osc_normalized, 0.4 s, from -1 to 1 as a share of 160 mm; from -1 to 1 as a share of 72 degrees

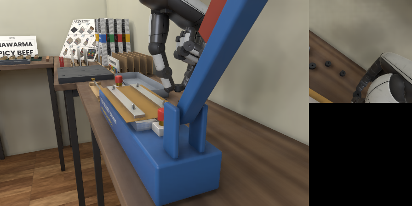R 634 -100 102, -1 0 -100, 100 -1 -1, 6, tips 22 48 177, 22 85 178, 9 64 89, -14 60 80, -31 59 72. Base. Camera 411 -507 205, 37 88 -31, 92 -39 0

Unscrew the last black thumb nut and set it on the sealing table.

[0.195, 0.106, -0.310, 0.002, 0.000, -0.003, 1.00, 0.000, 0.000, 0.000, 0.000, 0.000, 0.000, 0.000, 0.000, 0.000, 0.000, 0.000, 0.000, 0.000, 0.000, 0.000, 0.000, 0.000, 0.000]
